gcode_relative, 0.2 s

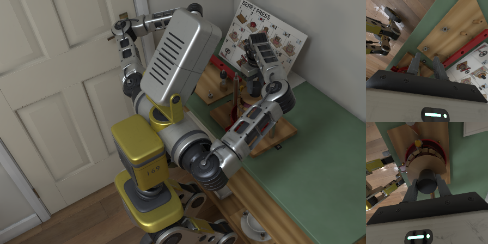R 463 82 203, 0 -1 -100, 100 -1 0, 43. L 379 359 221, 0 0 -100, 87 49 0, 32. Base. Camera -283 -771 1198, 31 62 -72, 85 -52 -9

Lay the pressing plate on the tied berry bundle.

T1 G91 G1 X-0.5 Y1.4 Z-5.5 A0.0 B0.0 C0.0 S33.4
